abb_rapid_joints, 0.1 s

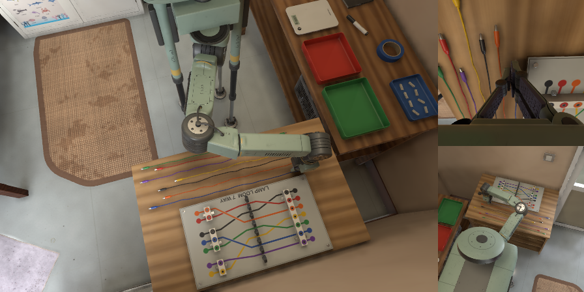R joints 26 102 -93 102 -79 84 -13, 684 217 30, 0 0 -100, 100 -3 0, 0. Torso joints 594. Base. Camera 851 -136 1038, -31 8 -95, 26 96 0
MoveAbsJ [26.0,101.7,-93.2,102.2,-79.4,84.3,-13.1], vmax, fine, tool0;
g_MoveTo 0.0;
Set_torso [594.5];
Set_base [0.0,0.0,0.0];

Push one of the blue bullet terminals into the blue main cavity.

MoveAbsJ [26.9,101.8,-92.8,101.4,-79.1,84.7,-14.7], vmax, fine, tool0;
g_MoveTo 31.1;
